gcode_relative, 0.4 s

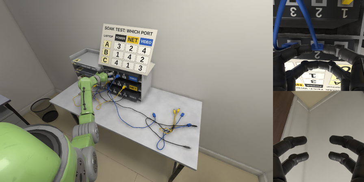R 501 -428 1102, 50 -35 -79, 57 82 0, 40, tips 18 -28 131, 18 28 130, -18 28 131, -18 -28 131. L 730 541 1048, 97 -4 -22, 3 100 -1, 14, tips 19 13 130, 18 -18 130, -18 -5 132, -18 5 131. Base. Head 25 41. Camera 106 38 1545, 68 32 -66, 42 -91 0

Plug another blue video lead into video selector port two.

T1 G91 G1 X-0.8 Y0.0 Z0.4 A0.0 B0.0 C0.0 S39.9
T2 G91 G1 X2.5 Y-1.9 Z0.1 A-0.2 B-0.5 C-0.1 S0.0
T2 M100 (index) 1.0 0.1 0.5
